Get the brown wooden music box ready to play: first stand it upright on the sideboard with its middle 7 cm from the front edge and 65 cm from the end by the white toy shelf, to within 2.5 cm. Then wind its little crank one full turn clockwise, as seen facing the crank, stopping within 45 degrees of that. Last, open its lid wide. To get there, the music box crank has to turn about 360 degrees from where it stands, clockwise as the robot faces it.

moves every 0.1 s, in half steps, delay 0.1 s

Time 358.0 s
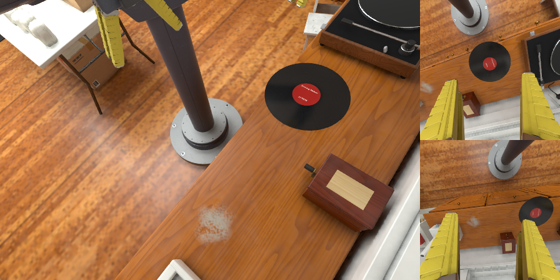C563 R459586349500600500580500560110e379539320 L556607400500600500580500560110e606577465

hold
R509506495509500495500
R521516488524502487493
R537530478545504475500e468590474
R553540467564508462500e461630471
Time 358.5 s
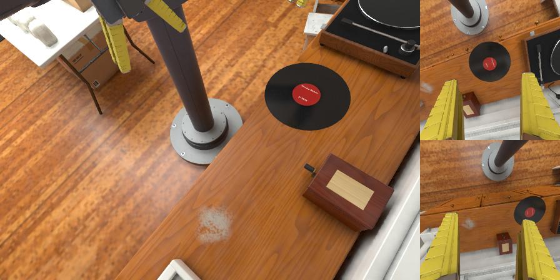C563 R464589346509598517580482557103e376548317 L556607400500600500580500560110e606577465

R564546462574514455494e461650475
R571548460573520452500e467656485
R575546462571526452494e478658494
R579548459570532453500e484654506
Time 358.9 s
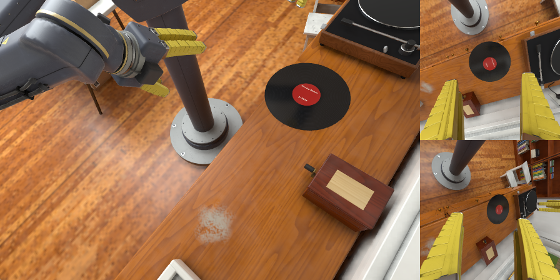C563 R478599338543569558571435525092e370580313 L556607400500600500580500560110e606577465

R585550456568538454500e493656514
R591552456567544456494e503666528
R596554454566550458500e514674542
R602558451567556461494e522668552
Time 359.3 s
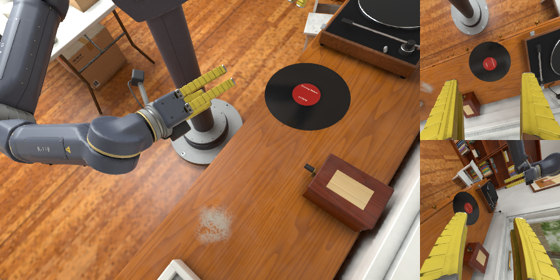C563 R497609329575520562547417470087e371613318 L556607400500600500580500560110e606577465

R613562447568566463500e538668566
R623566440567574470494e560672585
R624570438565578479500e581666600
R619570439560576486494e600640602
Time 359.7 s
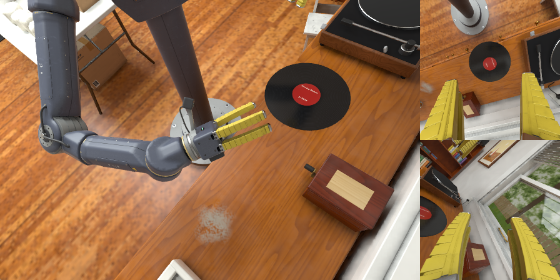C563 R522623317597482519504438422076e384646333 L556607400500600500580500560110e606577465

R608564444554568494500e598582570
R598558451547558502500e585512516
R592552455544550505497e582464476
R587558457543544516500e585432456
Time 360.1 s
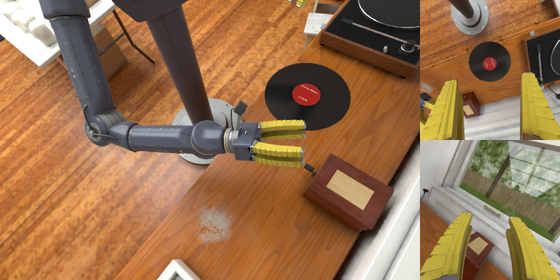C563 R543636305594484472468468411069e403654340 L556607400500600500580500560110e606577465

R582558461544538523500e591420456
R578562461544534529500
R572564468546530535500
R565562473547526537500
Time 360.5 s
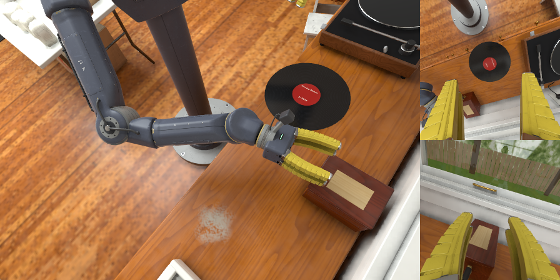C563 R559649297585513449450489414069e423639335 L556607400500600500580500560110e606577465

R555556477545524536500
R547550480540522536500
R533536487532518530500
R521522492523512522500
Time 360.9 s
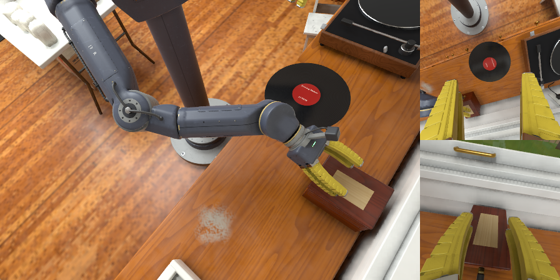C563 R569660293570546445439499421069e442625336 L557607400500600500580500560110e606577465

R511514496514508513500
hold
hold
hold
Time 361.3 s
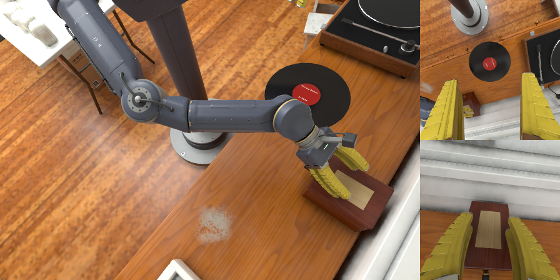C563 R570662292565553446436500423069e447622337 L556607400500600500580500560110e606577465

R510514493
R518528486
R518532486
R511528492
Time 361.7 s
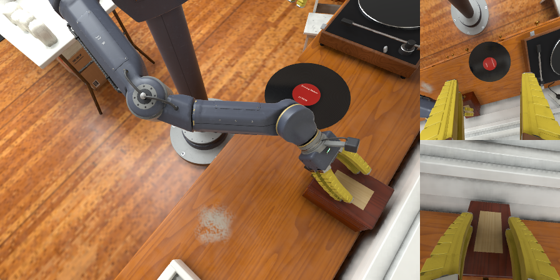C563 R573666290565553446436500423069e451622340 L556607400500600500580500560110e606577465

R504524497
R500520500
R492520503500502500500
R481520507
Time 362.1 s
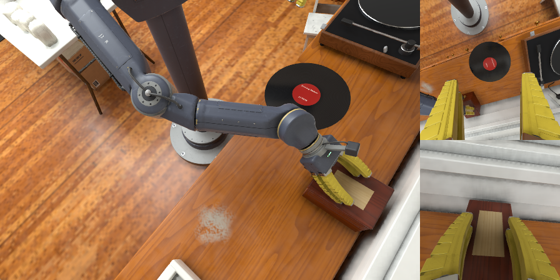C563 R573668290565552445436500423069e452623341 L556607400500600500580500560110e606577465

R464522516
R447522524
R436522528
R432522528
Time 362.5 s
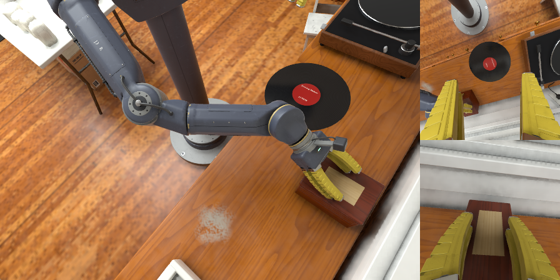C563 R565668294565552445435500424069e441628336 L556607400500600500580500560110e606577465

R428522531
R426522532
R427522530
R427522530
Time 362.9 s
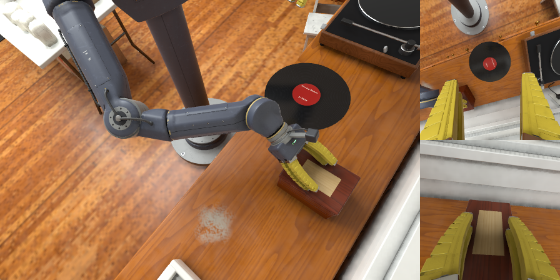C563 R551668300565551445435500424069e426634332 L556607400500600500580500560110e606577465

R428522531
R428524531
R428524531503498504500
R428522532
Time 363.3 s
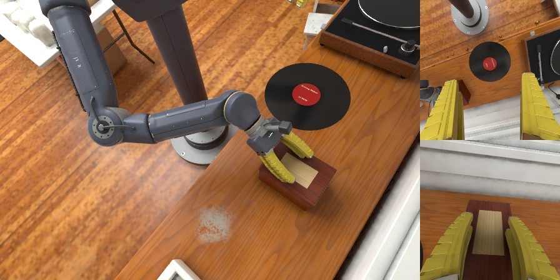C563 R537668306566551445436500423069e413638330 L556607400500600500580500560110e606577465

R430522531
R430522531
R430522531
R430522531
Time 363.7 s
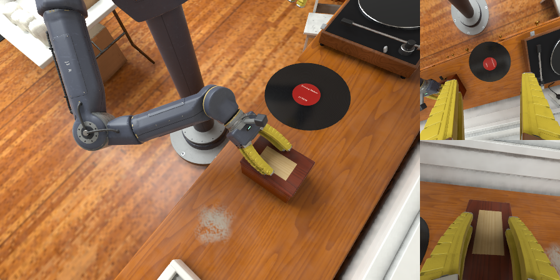C563 R524668313566551445436500423069e400641330 L556607400500600500580500560110e606577465

R430522531e438524511
R429522533
R432522532
R438522529
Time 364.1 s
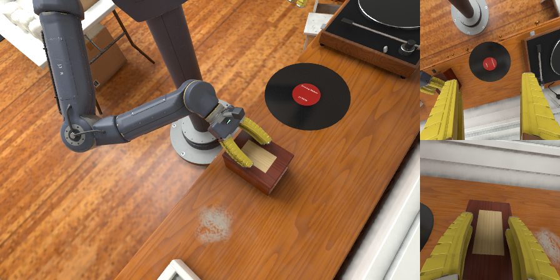C563 R511668319566551445436500423069e388644332 L556607400500600500580500560110e606577465

R447520524
R455520521
R466520515
R475518511
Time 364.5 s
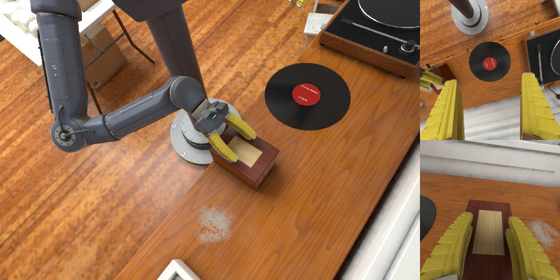C563 R503668322566551445436500423069e381645333 L556607400500600500580500560110e606577465

R483512508
R489502506
R494492504
R495484502
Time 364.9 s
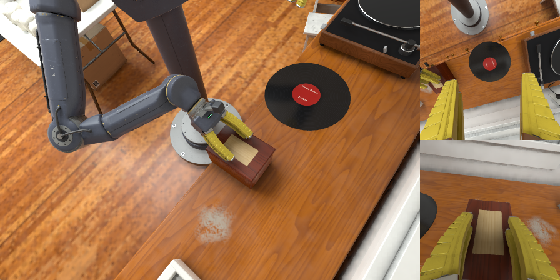C563 R501667323565553446436500423069e380645333 L556607400500600500580500560110e606577465

R498482499
hold
hold
hold
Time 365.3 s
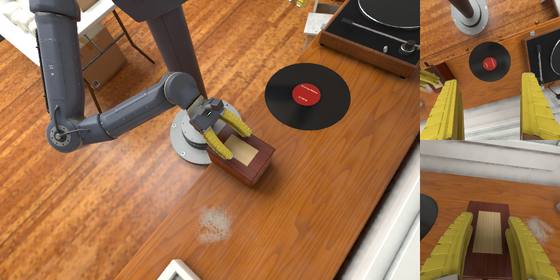C563 R501665323565553446436500423069e380644332 L556607400500600500580500560110e606577465

R484498515495500497496
R464498530489500495492
R445498543482498492500
R435496549478498490486
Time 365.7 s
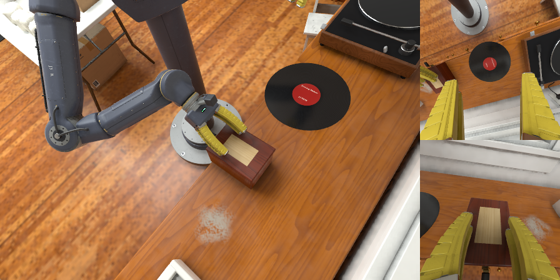C563 R494665329567547442436497423064e373647335 L556607400500600500580500560110e606577465

R430496556476498489500
R430498556475498488492
R434518547463496489500
R442540539450492494492
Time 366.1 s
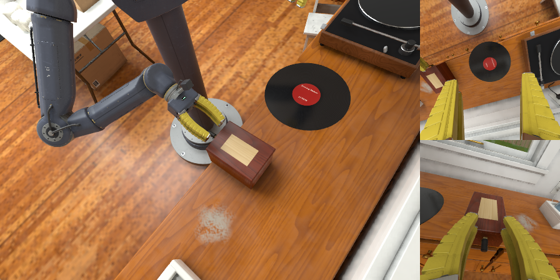C563 R480665339571529436437486423049e358652344 L556607400500600500580500560110e606577465

R460562523444488498500
R479570512444488502495
R489566504452490504500e494506508
R494550504465492504500
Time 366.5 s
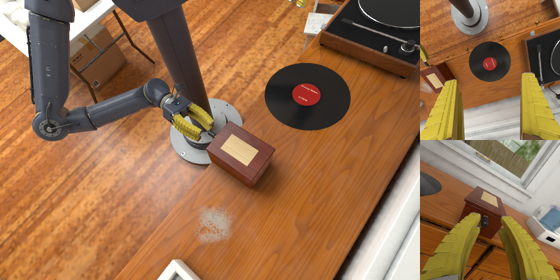C563 R474678343576505435443456430039e351655350 L556607400500600500580500560110e606577465

R496526500481496502500
R497510501
hold
R500500500500500500500
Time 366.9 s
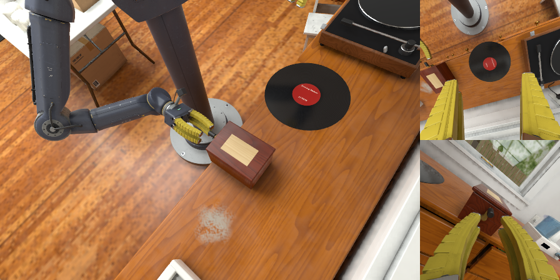C563 R473682343577500437445450433039e351655350 L556607400500600500580500560110e606577465

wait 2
R513500491500500500495
R525498481500500500490
R526498477
R522498482500500500490
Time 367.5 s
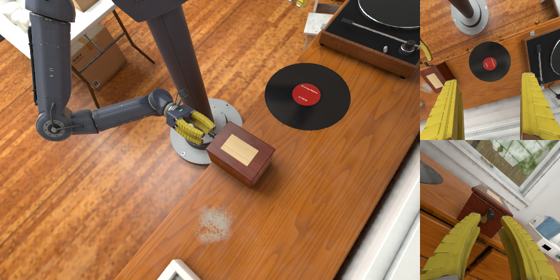C563 R476682341577500437445450433032e354655349 L557607400500600500580500560110e606577465

R515498487
R511500492500500500472
R504500495
hold
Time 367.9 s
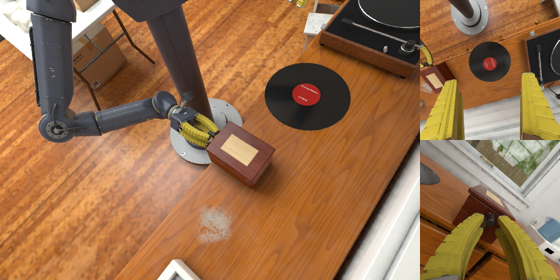C563 R479682338577500437445450433016e356655348 L556607400500600500580500560110e606577465

hold
R501500498503500499500
R499500497512500493500
R498502495525500481500
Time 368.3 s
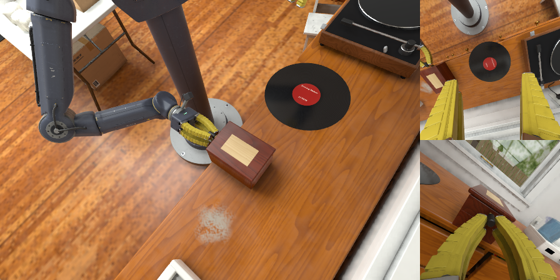C563 R479682338577500437445452432012e356655348 L556607400500600500580500560110e606577465

R496504494540500466500
R495506491555500453500e484512521
R495510491567500447500e484514525
R494512493571500443500e484520530
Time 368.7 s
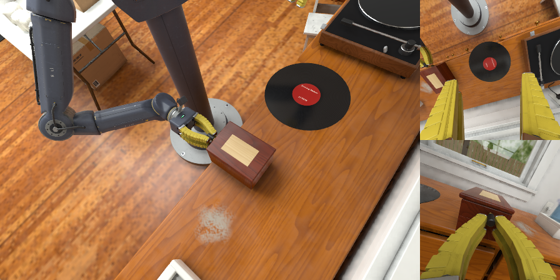C563 R478683337578500437437493423012e352658353 L556607400500600500580500560110e606577465

R495514496574500442500e485524537
R496514498574500442500e487524538
R497514501574500442500e490524540
R501516503574502442500e493526539
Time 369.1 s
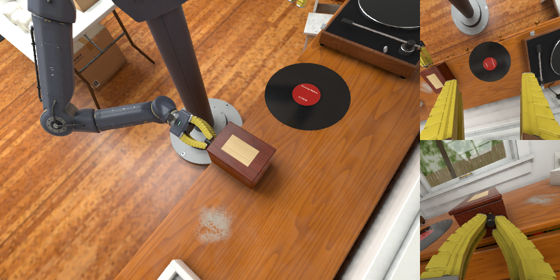C563 R478686336578500437449558436012e349663360 L556607400500600500580500560110e606577465

R502516505574500442500e496528542
R504514506574500440500e498528543
R505512509574500442500e499526544
R507510510574500442500e502526543
